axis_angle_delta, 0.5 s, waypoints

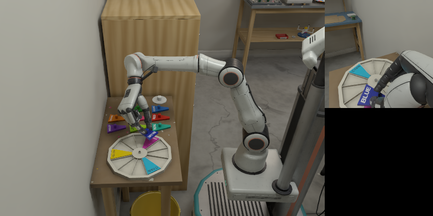R 567 109 82, -47 31 -83, 58 81 -3, 0, tips 22 52 176, 23 83 177, 10 64 89, -14 61 79, -31 59 72. Camera 457 1069 881, 3 -81 -58, -100 -4 0

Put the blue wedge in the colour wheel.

position: -4.5 6.2 -0.6; rotation: 0.01 0.07 1.00 32.1; thumb: 0.1 1.0 -0.3; index: 0.1 -0.9 -0.3; middle: 0.0 0.0 0.0; ring: -0.1 0.0 0.0; little: 0.1 0.0 0.0
